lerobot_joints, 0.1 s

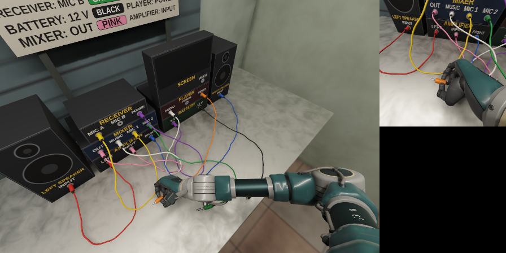R joints 49 38 -96 113 -155 32 -104, 361 93 -1, -27 45 -85, 86 51 0, 2, tips 18 34 107, 19 57 109, 7 44 68, -9 40 60, -21 39 55. Torso joints 710. Base. Camera 132 -7 650, 67 -3 -74, -5 -100 0
{"j1.pos": 49.3, "j2.pos": 38.4, "j3.pos": -95.6, "j4.pos": 113.0, "j5.pos": -154.7, "j6.pos": 31.9, "j7.pos": -104.2, "grip.pos": 2, "thumb_x.pos": 17.6, "thumb_y.pos": 33.7, "thumb_z.pos": 106.5, "index_x.pos": 19.5, "index_y.pos": 56.8, "index_z.pos": 108.6, "middle_x.pos": 6.7, "middle_y.pos": 43.9, "middle_z.pos": 67.8, "ring_x.pos": -9.5, "ring_y.pos": 40.2, "ring_z.pos": 60.0, "little_x.pos": -21.1, "little_y.pos": 39.4, "little_z.pos": 54.7, "t1.pos": 710.3, "forward.pos": 0.0, "left.pos": 0.0, "turn_left.pos": 0.0}

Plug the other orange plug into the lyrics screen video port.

{"j1.pos": 49.5, "j2.pos": 38.4, "j3.pos": -95.6, "j4.pos": 113.3, "j5.pos": -154.6, "j6.pos": 32.1, "j7.pos": -104.1, "grip.pos": 0, "thumb_x.pos": 18.5, "thumb_y.pos": 40.8, "thumb_z.pos": 103.2, "index_x.pos": 20.4, "index_y.pos": 49.0, "index_z.pos": 104.2, "middle_x.pos": 6.7, "middle_y.pos": 43.9, "middle_z.pos": 64.8, "ring_x.pos": -9.5, "ring_y.pos": 40.7, "ring_z.pos": 57.5, "little_x.pos": -20.9, "little_y.pos": 39.9, "little_z.pos": 53.4, "t1.pos": 710.3, "forward.pos": 0.0, "left.pos": 0.1, "turn_left.pos": 0.0}
